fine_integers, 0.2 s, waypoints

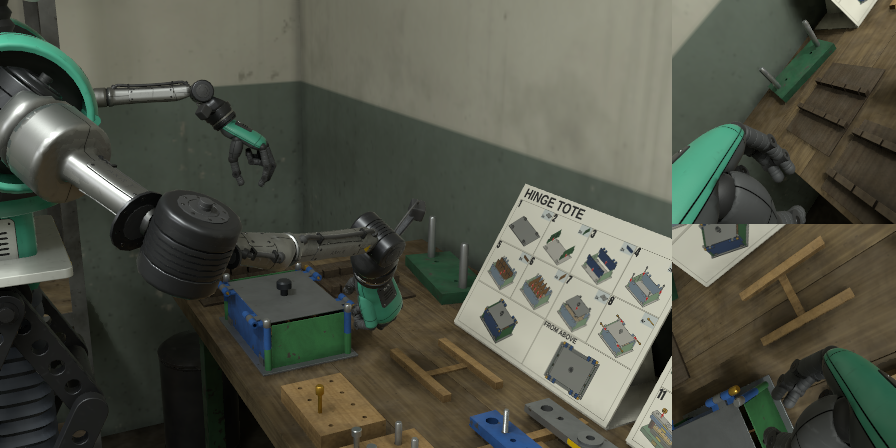R 499 -172 140, -12 90 -41, 52 -29 -80, 26, tips 15 26 124, 24 67 126, 7 68 126, -10 40 66, -22 39 59. L 516 410 203, 0 0 -100, -91 42 0, 31, tips 15 -24 124, 23 -70 125, 6 -70 125, -10 -40 66, -21 -39 60. Base. Camera -39 -1276 664, 39 87 -31, 91 -41 0
49910,-17192,14038,-19029,-6187,-2366,2616,1528,2634,12408,2400,6734,12560,669,6766,12551,-996,4044,6566,-2152,3938,5926,51562,40992,20253,-16963,26433,75,3071,1491,-2392,12413,2334,-6958,12520,642,-6967,12546,-993,-4043,6593,-2104,-3900,5965,0,0,0

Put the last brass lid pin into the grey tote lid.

46848,-20089,14074,-20890,-8851,-1845,2655,1506,2674,12449,2439,6686,12537,679,6798,12550,-999,3991,6612,-2131,3932,5963,51505,40940,20289,-16957,26509,24,3046,1488,-2403,12413,2332,-6964,12518,625,-6950,12534,-998,-4056,6577,-2077,-3904,5977,3,-32,1
